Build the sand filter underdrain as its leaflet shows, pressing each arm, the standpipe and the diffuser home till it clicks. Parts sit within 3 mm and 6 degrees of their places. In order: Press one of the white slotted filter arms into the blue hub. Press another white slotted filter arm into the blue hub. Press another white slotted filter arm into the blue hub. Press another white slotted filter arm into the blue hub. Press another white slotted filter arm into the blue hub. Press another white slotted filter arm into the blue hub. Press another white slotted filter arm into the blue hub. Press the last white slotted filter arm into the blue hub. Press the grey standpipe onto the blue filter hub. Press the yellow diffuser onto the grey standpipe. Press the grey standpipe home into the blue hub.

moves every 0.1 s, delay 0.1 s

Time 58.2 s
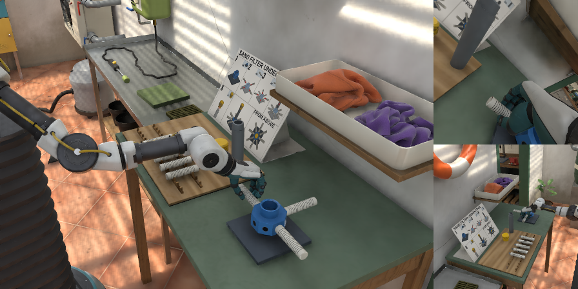C532 R521691492516599499586486549018t516529624i521562625m505562626r488561621l472557610e413641469

hold
Rt500511497i499493498m500495498r500499499
Rt501500500i501500500m501500500r501500500
Rt500498500i500502500m500502500r501503500l500502500
Rt500496500i500504500m500504500r500505500l500505500
R497498501t500492500i500510500m500508499r500509500l501510500
Rm500510500r500510500l500515500
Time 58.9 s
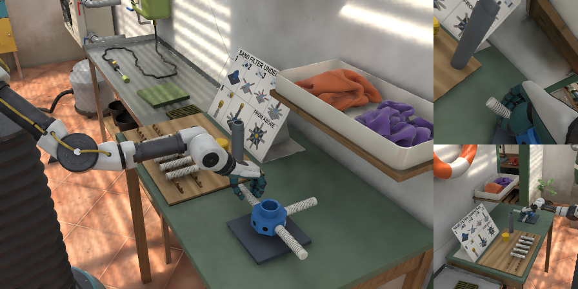C532 R521690492516599499586486549024t516526624i521564626m505564626r488563621l472559610e413641470

Rt500497500i500506500m500507500
Rm499503500l500508500
Ri500499500
Rt499501500
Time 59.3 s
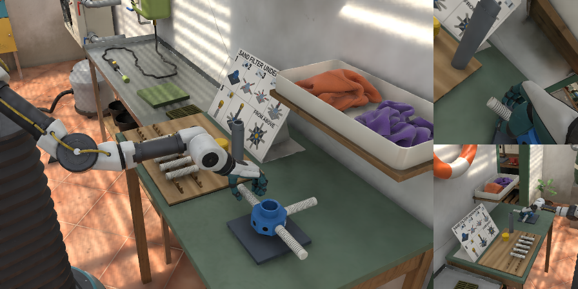C532 R520691492516599499586486549038t516520624i521573626m505573626r488572621l472573610e413641470

R497490500500501500500
R495476500500503500500
R492469502500506500500
R488475507501511500500
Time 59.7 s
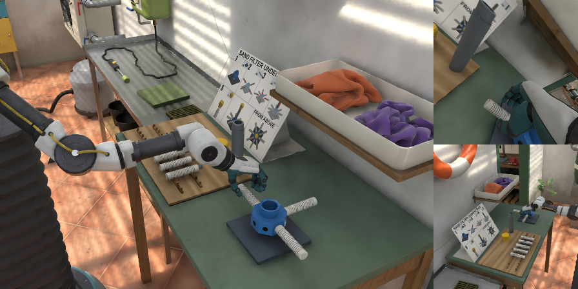C532 R520685492516599499587486547037t515521624i521572626m504573626r488573621l473575610e412641467

R483483512501515500500
R479488517501517500500
R475490523501519501500
R470492529501522501500
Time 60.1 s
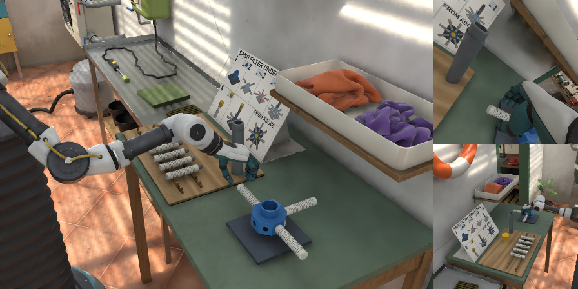C532 R514679496516599497594485531036t515521624i521572626m504573626r488573621l473575610e408644464

R467493533501524500500
R464494536501526500500
R462496538501527500500
R460498539501527500500
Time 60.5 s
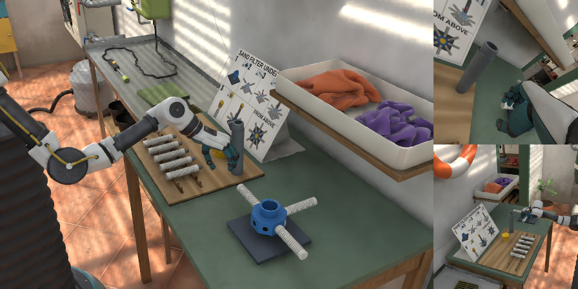C532 R500677510514599494599485493036t515521624i521572626m504573626r488573621l473575610e401654476

R460501539501527500500
R460501540501527500500
R459502542501528501500
R460503541501528500500
